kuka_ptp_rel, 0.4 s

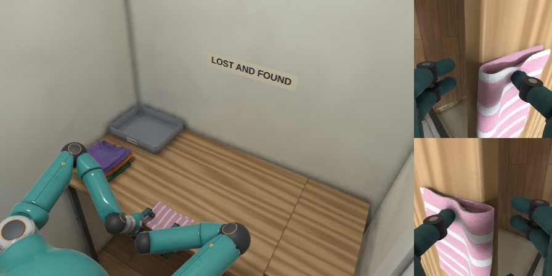R joints 127 51 -101 138 46 -87 -57, 464 -69 792, 65 1 -76, -76 -1 -65, 61, tips 0 -40 146, 12 38 147, -12 38 146. L joints 126 49 -100 137 -132 88 122, 465 64 791, 64 1 -77, 77 0 64, 61, tips 0 40 146, 12 -38 146, -12 -38 147. Torso joints 329. Base. Camera -111 -512 1885, 68 38 -63, 51 -86 4

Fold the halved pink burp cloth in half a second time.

R: PTP_REL {A1 0.45, A2 -0.07, A3 0.46, A4 1.10, A5 0.73, A6 -0.89, A7 0.68}
R: GRIP(51.7)
R: SET_thumb({thumb_x 0.0, thumb_y -1.4, thumb_z -0.2})
R: SET_index({index_x 0.0, index_y -8.1, index_z -0.2})
R: SET_middle({middle_x 0.0, middle_y -7.7, middle_z 0.0})
L: PTP_REL {A1 0.35, A2 -0.12, A3 0.54, A4 1.08, A5 0.71, A6 0.98, A7 0.68}
L: GRIP(50.5)
L: SET_thumb({thumb_x 0.0, thumb_y -4.4, thumb_z 0.3})
L: SET_index({index_x 0.0, index_y 6.9, index_z 0.0})
L: SET_middle({middle_x 0.0, middle_y 6.7, middle_z 0.1})
